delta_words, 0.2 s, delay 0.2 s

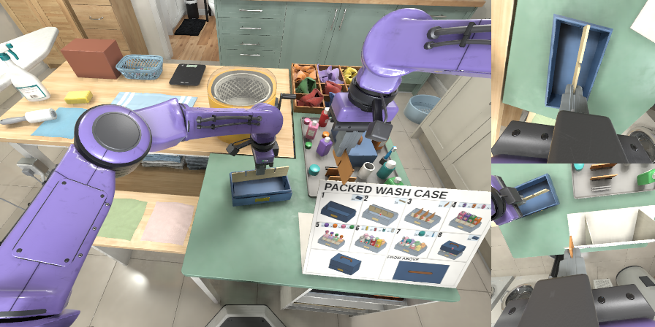R 204 350 314, 0 100 0, 100 0 0, 2. L 46 574 421, 0 100 0, 16 0 -99, 2. Base. Head 0 52. Camera 702, 0 79 62, 100 0 0

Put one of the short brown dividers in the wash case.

R right 0 close 2 L right 6 down 17 away 4 cw 1 close 2 B500500500
